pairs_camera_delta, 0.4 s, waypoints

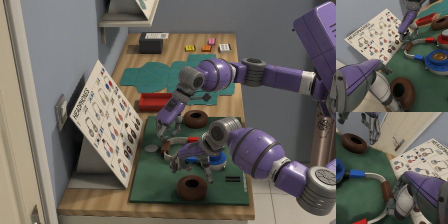R 3 90 1767, -5 84 55, -74 34 -58, 6, tips 18 31 106, 18 62 108, 6 43 74, -10 40 66. L 73 186 1533, 0 87 49, 85 26 -45, 96, tips 15 12 123, 23 -104 125, 7 -106 125, -10 -41 66. Base. Camera 988, -3 -87 -48

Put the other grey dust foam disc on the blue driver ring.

R: position x=-58 y=+16 z=+4 rotation rx=+1.9 ry=-6.9 rz=-1.6 grip=+1 thumb thumb_x=+0 thumb_y=+0 thumb_z=+1 index index_x=+0 index_y=+0 index_z=+0 middle middle_x=+0 middle_y=+0 middle_z=+0 ring ring_x=+0 ring_y=+0 ring_z=+0 | L: position x=+0 y=+0 z=+0 rotation rx=+0.1 ry=+0.0 rz=+0.0 thumb thumb_x=+0 thumb_y=+1 thumb_z=+1 index index_x=+0 index_y=-2 index_z=+0 middle middle_x=+0 middle_y=+0 middle_z=+0 ring ring_x=+0 ring_y=+0 ring_z=+0 | base forward=+0 left=+0 turn_left=+0.0
